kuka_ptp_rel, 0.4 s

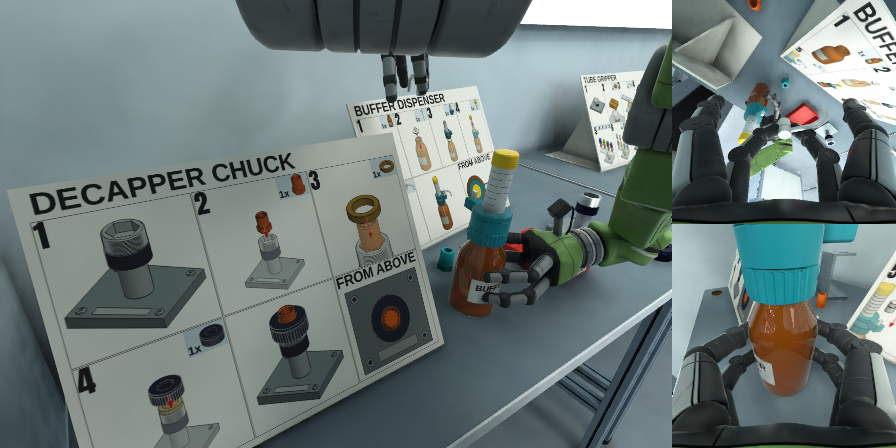R joints 76 -40 68 21 111 -154 9, 246 -186 64, 45 87 -20, 89 -46 0, 61, tips 19 -39 147, 18 38 146, -18 38 146, -18 -39 146. L joints -41 13 76 25 127 155 -70, 415 -166 316, -18 -13 -98, 63 -78 -1, 126, tips 18 74 146, 18 -74 147, -18 -12 149, -18 14 150. Torso joints 817. Base. Camera -30 292 402, 71 -52 -46, -58 -81 3

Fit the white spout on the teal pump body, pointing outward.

R: PTP_REL {A1 -0.05, A2 -0.07, A3 0.12, A4 -0.01, A5 0.04, A6 0.01, A7 0.06}
R: GRIP(46.0)
L: PTP_REL {A1 -4.06, A2 -5.77, A3 -1.47, A4 7.16, A5 2.81, A6 -2.83, A7 7.04}
